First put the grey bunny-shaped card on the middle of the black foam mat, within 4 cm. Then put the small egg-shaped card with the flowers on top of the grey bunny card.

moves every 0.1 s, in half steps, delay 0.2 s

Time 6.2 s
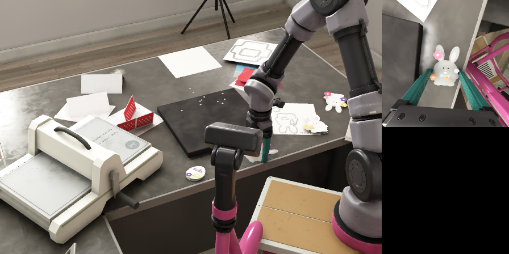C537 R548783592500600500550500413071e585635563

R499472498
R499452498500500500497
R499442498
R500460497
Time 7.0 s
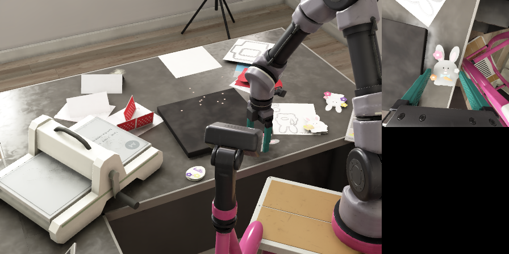C537 R548773592500600500550500413072e590629557

R475484530502482499500
R461482545500472500500
R452482556500466500500
R446488563500462500500
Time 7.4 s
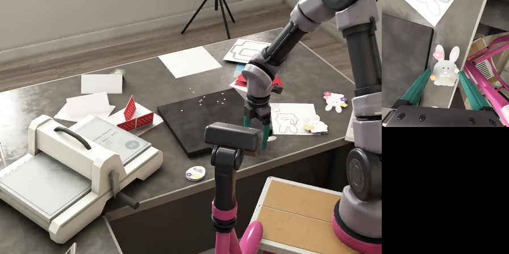C537 R545772595500600500555500417072e590630558

R444492566500462500500
R444496566500464500500
R442498568501464502500
R441500566501462502500
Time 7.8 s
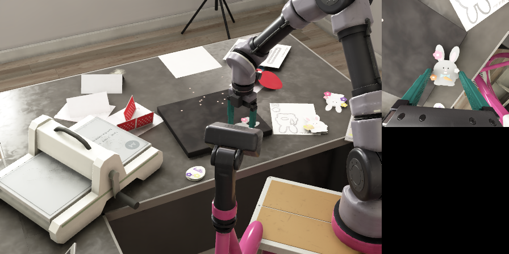C537 R534769608500600500575499434072e588637566

R446502565500464500500
R448510559502464499500
R455520551503464500500
R468526535501462502500
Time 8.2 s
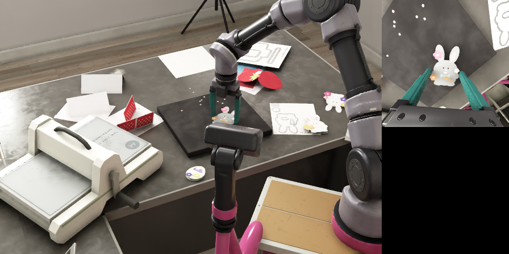C537 R522769623500600499590499457072e584648575

R482526520501464502500
R491520509501468502500
R497514502501472502500
R500508500500484500500
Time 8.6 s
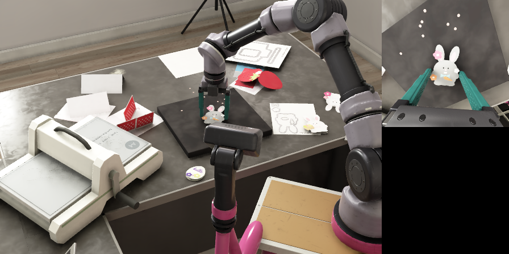C537 R515775631500600500599500483072e580658582

R500504497502494499508
hold
R500498497
hold
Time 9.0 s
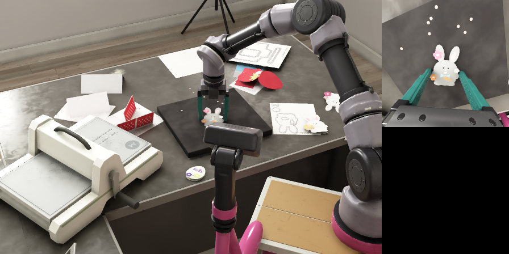C537 R515777632500600500600500496072e580660583

hold
hold
R500482497
R499466496
R495454476503506500500
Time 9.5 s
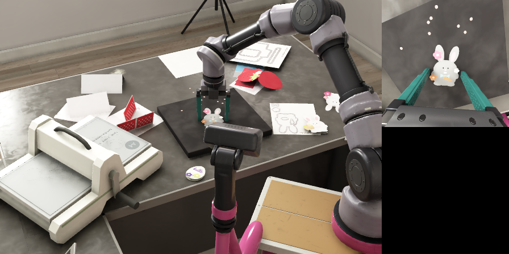C537 R515778632500600500600500496080e580660583

R490454455506510498485
R482466427512516496500
R480482409514520495500
R477492399515520494500
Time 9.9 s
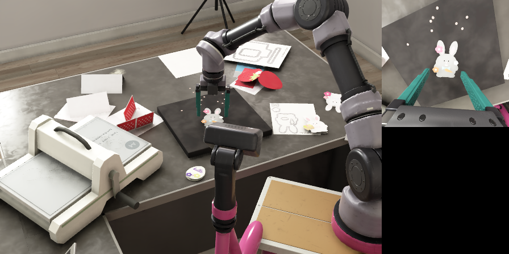C537 R514770627501600502600500492080e580653579

R477496399515520494500
R476496397515520497500
R477498399515522497500
R477500399514522495500
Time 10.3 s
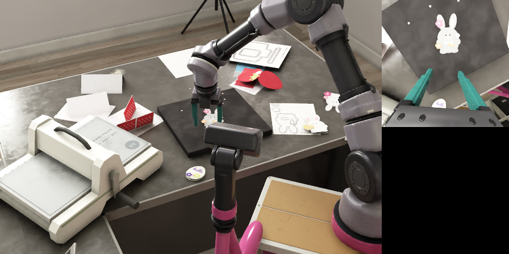C537 R509768607505599513597498478065e571641565

R476504400514520495500
R479512405515520494500
R480520413515520494500
R487524436512518496500
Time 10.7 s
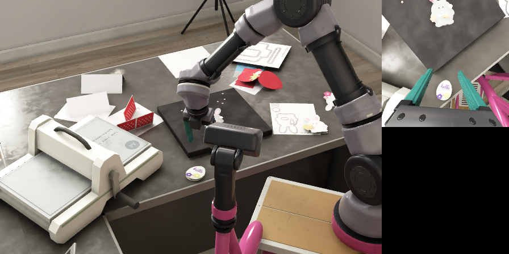C537 R504768586510597522593499463065e560635550

R491522460510514497500
R496512481506508498500
R499504491
hold
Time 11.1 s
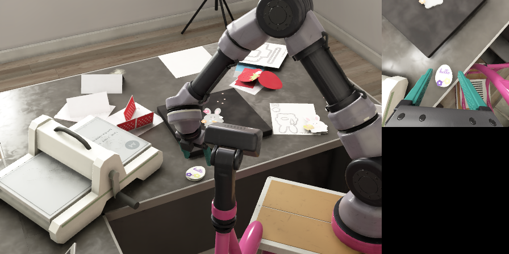C537 R501773572517594530587500451065e549637541

hold
R496520498
R493540497
R496540498
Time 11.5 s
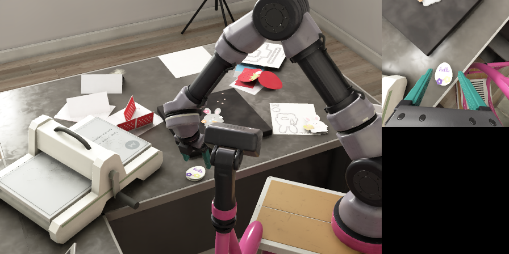C537 R501774571517594530587500450065e548637541

R499528498500498500500
R502516499
R502510499
hold
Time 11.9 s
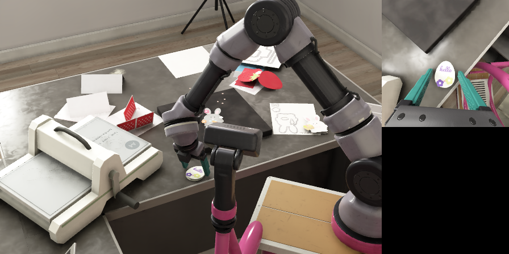C537 R500782571517594530587500451065e543642543

hold
R500500497500500500485
hold
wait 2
R500498500
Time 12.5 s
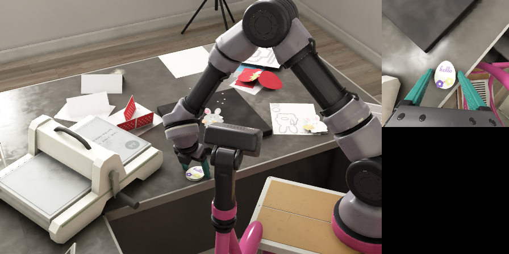C537 R500783571517594531587500451065e543643543

R500488500
R500474500
R502452499
R502442499
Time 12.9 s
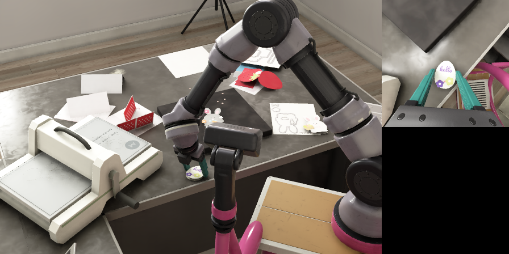C537 R500782571517594530587500451053e543642543

R500458497
hold
hold
R502498499
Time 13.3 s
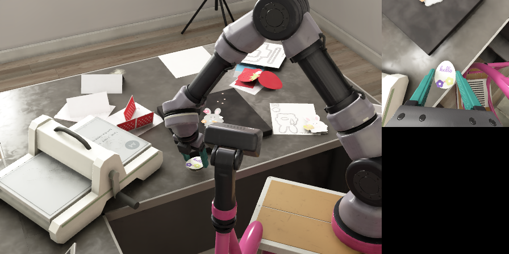C537 R500773571517594530587500451053e548637541

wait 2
R506486525500496500500
R514476554500490500500
R522472583500484500500
R524476596500480500500
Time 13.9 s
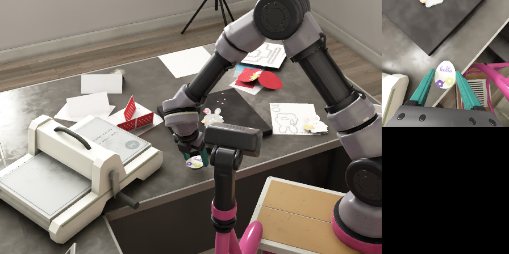C537 R500772573517594531588500452053e549636541

R527486608500478500500
R527494611501478502500
R527496611501478502500
R527496611500480500500
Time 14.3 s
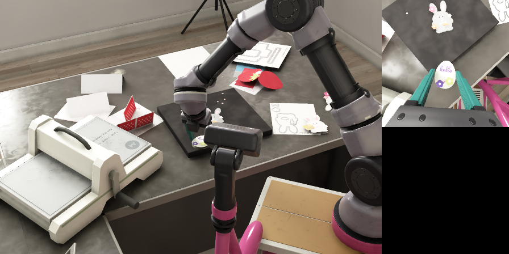C537 R505767593513594532593499464053e557635548

R527500608500480500500
R525504605501478502500
R523516591501478502500
R518528573503478500500
